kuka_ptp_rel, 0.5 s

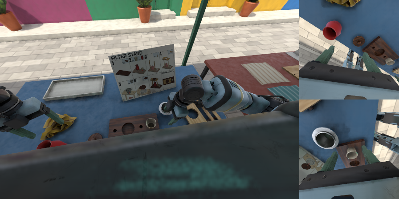R joints 63 47 -62 131 70 -89 -16, 328 -142 128, -1 26 -97, -100 0 1, 75. L joints 113 81 -100 126 -79 91 69, 314 361 216, -17 -10 -98, 42 -91 2, 88. Torso joints 485. Base. Camera 126 -11 596, 56 -9 -83, -16 -99 0

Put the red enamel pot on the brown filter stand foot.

R: PTP_REL {A1 -0.01, A2 0.02, A3 0.00, A4 0.05, A5 -0.01, A6 0.00, A7 0.02}
L: PTP_REL {A1 -2.83, A2 7.37, A3 -0.14, A4 0.13, A5 -0.88, A6 -4.63, A7 12.68}
